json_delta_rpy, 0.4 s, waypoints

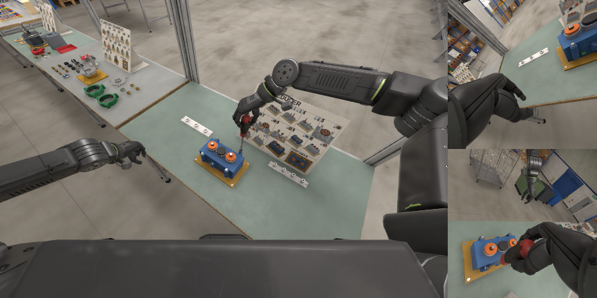R 505 -77 1151, 0 0 -100, -4 100 0, 27, tips 12 19 104, 20 59 105, 5 59 105, -8 34 50, -18 33 45. L 421 323 1042, 0 0 -100, -99 17 0, 10, tips 13 -24 105, 13 -56 106, 5 -37 62, -9 -34 55, -18 -33 50. Base. Head 0 56. Camera 125 1 1549, 56 0 -83, 0 -100 0

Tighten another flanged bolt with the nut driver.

{"right": {"position": {"x": -0.3, "y": -0.2, "z": 16.9}, "grip": 0.15, "thumb": {"thumb_x": 2.2, "thumb_y": 21.2, "thumb_z": -6.1}, "index": {"index_x": -1.9, "index_y": -10.9, "index_z": -2.9}, "middle": {"middle_x": 0.0, "middle_y": -10.1, "middle_z": -3.0}, "ring": {"ring_x": 0.0, "ring_y": 1.0, "ring_z": -2.0}, "little": {"little_x": 0.0, "little_y": 1.0, "little_z": -1.0}}, "left": {"position": {"x": -0.4, "y": 0.1, "z": 0.1}, "thumb": {"thumb_x": -0.2, "thumb_y": 0.5, "thumb_z": 0.0}, "index": {"index_x": -0.1, "index_y": 0.2, "index_z": -0.1}, "middle": {"middle_x": -0.1, "middle_y": 0.7, "middle_z": -0.5}, "ring": {"ring_x": 0.0, "ring_y": 0.0, "ring_z": -0.3}, "little": {"little_x": 0.0, "little_y": -0.1, "little_z": 0.0}}, "base": {"forward": 0.0, "left": -0.1, "turn_left": 0.0}, "head": {"pan": -0.2, "tilt": 0.0}}
